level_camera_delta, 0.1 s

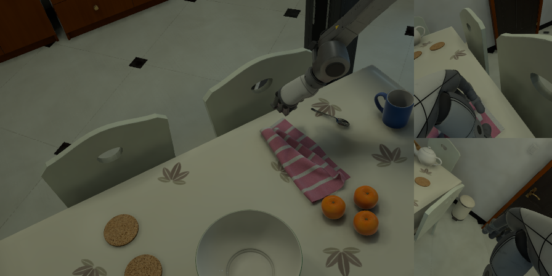R -165 657 1226, 0 100 0, -89 0 -45, 104, tips 9 -10 133, 25 112 135, 7 113 135, -11 113 131. L 118 972 950, -3 94 34, 93 -9 35, 9, tips 17 -33 122, 18 -68 124, 7 -47 80, -11 -44 71. Camera 1057, -10 75 65, 99 13 0

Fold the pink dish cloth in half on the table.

R500500500500500500500 L506510492493498494501t500501500i500500500m499500501r500500501
